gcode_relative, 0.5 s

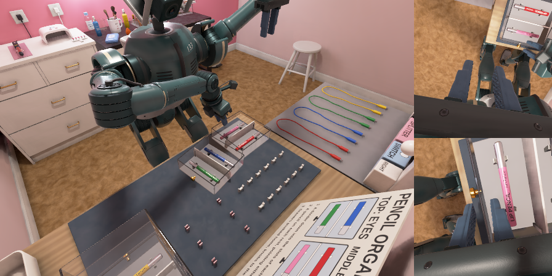R 304 54 67, 0 34 -94, 100 1 0, 22. L 323 235 355, 0 0 -100, 0 -100 0, 28. Base. Camera 761 -393 599, -56 45 -70, 65 76 -3

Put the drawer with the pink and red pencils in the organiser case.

T1 G91 G1 X0.2 Y0.0 Z-23.4
